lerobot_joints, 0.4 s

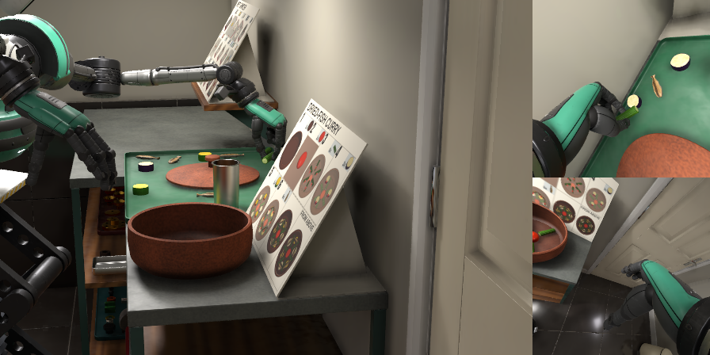R joints 73 128 -52 136 103 -55 17, 340 -400 247, 1 0 -100, 100 0 1, 96, tips 15 -12 123, 21 106 124, 4 106 125, -13 107 122, -28 104 102. L joints 42 69 -31 90 72 -59 -5, 563 430 81, 1 6 -100, -97 24 0, 4, tips 15 -32 125, 16 -58 126, 6 -44 67, -10 -40 59, -21 -40 54. Torso joints 240. Base. Camera 736 -1566 582, -9 96 -27, 100 9 0
{"right_j1.pos": 72.8, "right_j2.pos": 127.7, "right_j3.pos": -51.7, "right_j4.pos": 136.1, "right_j5.pos": 103.1, "right_j6.pos": -55.3, "right_j7.pos": 16.9, "right_grip.pos": 100, "right_thumb_x.pos": 15.0, "right_thumb_y.pos": -12.1, "right_thumb_z.pos": 123.1, "right_index_x.pos": 21.1, "right_index_y.pos": 105.7, "right_index_z.pos": 124.2, "right_middle_x.pos": 4.0, "right_middle_y.pos": 106.3, "right_middle_z.pos": 125.3, "right_ring_x.pos": -12.5, "right_ring_y.pos": 106.7, "right_ring_z.pos": 121.6, "right_little_x.pos": -28.1, "right_little_y.pos": 104.4, "right_little_z.pos": 102.2, "left_j1.pos": 42.2, "left_j2.pos": 69.1, "left_j3.pos": -30.8, "left_j4.pos": 89.8, "left_j5.pos": 72.0, "left_j6.pos": -58.5, "left_j7.pos": -4.8, "left_grip.pos": 4, "left_thumb_x.pos": 14.9, "left_thumb_y.pos": -32.4, "left_thumb_z.pos": 124.6, "left_index_x.pos": 15.7, "left_index_y.pos": -58.2, "left_index_z.pos": 126.0, "left_middle_x.pos": 6.4, "left_middle_y.pos": -44.0, "left_middle_z.pos": 67.2, "left_ring_x.pos": -9.6, "left_ring_y.pos": -40.1, "left_ring_z.pos": 59.2, "left_little_x.pos": -21.1, "left_little_y.pos": -39.5, "left_little_z.pos": 54.1, "t1.pos": 239.6, "forward.pos": 0.0, "left.pos": 0.0, "turn_left.pos": 0.0}

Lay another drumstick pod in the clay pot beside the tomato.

{"right_j1.pos": 72.8, "right_j2.pos": 127.6, "right_j3.pos": -51.7, "right_j4.pos": 136.1, "right_j5.pos": 103.1, "right_j6.pos": -55.3, "right_j7.pos": 16.9, "right_grip.pos": 100, "right_thumb_x.pos": 14.9, "right_thumb_y.pos": -12.0, "right_thumb_z.pos": 123.1, "right_index_x.pos": 21.1, "right_index_y.pos": 105.6, "right_index_z.pos": 124.3, "right_middle_x.pos": 3.9, "right_middle_y.pos": 106.3, "right_middle_z.pos": 125.3, "right_ring_x.pos": -12.6, "right_ring_y.pos": 106.7, "right_ring_z.pos": 121.6, "right_little_x.pos": -28.2, "right_little_y.pos": 104.3, "right_little_z.pos": 102.2, "left_j1.pos": 49.5, "left_j2.pos": 66.4, "left_j3.pos": -34.1, "left_j4.pos": 107.5, "left_j5.pos": 59.8, "left_j6.pos": -71.9, "left_j7.pos": 21.0, "left_grip.pos": 0, "left_thumb_x.pos": 16.1, "left_thumb_y.pos": -44.7, "left_thumb_z.pos": 121.3, "left_index_x.pos": 17.6, "left_index_y.pos": -45.6, "left_index_z.pos": 121.9, "left_middle_x.pos": 6.5, "left_middle_y.pos": -44.0, "left_middle_z.pos": 63.5, "left_ring_x.pos": -10.0, "left_ring_y.pos": -41.1, "left_ring_z.pos": 57.1, "left_little_x.pos": -21.2, "left_little_y.pos": -40.8, "left_little_z.pos": 51.6, "t1.pos": 239.6, "forward.pos": 0.0, "left.pos": 0.0, "turn_left.pos": 0.0}
